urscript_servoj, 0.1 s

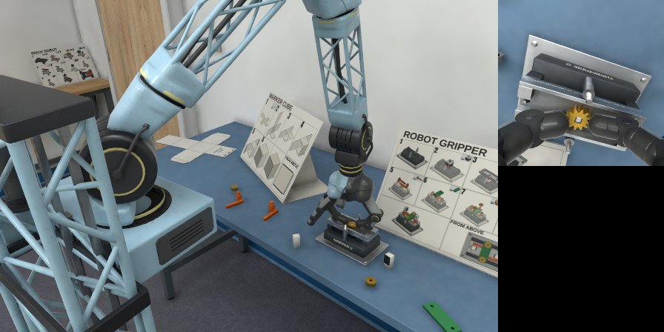R joints 36 41 13 123 -30 12 -96, 573 -224 67, 12 0 -99, -14 99 -2, 19, tips 0 -24 159, 30 107 171, 0 18 160, -30 104 171. Torso joints 580. Base. Camera -289 -628 717, 67 60 -44, 64 -77 -6
servoj([0.6360, 0.7231, 0.2340, 2.1448, -0.5164, 0.2078, -1.6784])
rq_move(223)
set_thumb([0.000, -0.024, 0.159])
set_index([0.030, 0.107, 0.171])
set_middle([0.000, 0.018, 0.160])
set_ring([-0.030, 0.104, 0.171])
set_torso([0.580])
set_base([0.000, 0.000, 0.0000])

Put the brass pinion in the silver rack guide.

servoj([0.6356, 0.7247, 0.2342, 2.1438, -0.5163, 0.2083, -1.6787])
rq_move(248)
set_thumb([0.000, -0.023, 0.158])
set_index([0.030, 0.106, 0.171])
set_middle([0.000, 0.016, 0.159])
set_ring([-0.030, 0.105, 0.171])
set_base([0.000, 0.000, -0.0001])
